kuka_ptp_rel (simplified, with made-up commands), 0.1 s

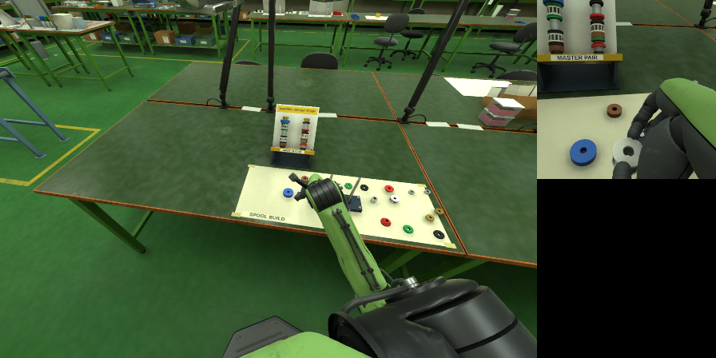R joints 4 21 125 -90 71, 500 -272 115, 36 25 -90, 57 -82 0, 15, tips 18 25 107, 18 67 108, 7 44 65, -10 42 57. Torso joints 649. Base. Head -18 48. Camera 125 -25 663, 64 -21 -74, -31 -95 0

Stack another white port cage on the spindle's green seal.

PTP_REL {A1 1.45, A2 2.35, A3 0.76, A4 -3.63, A5 3.91}
GRIP(0.5)
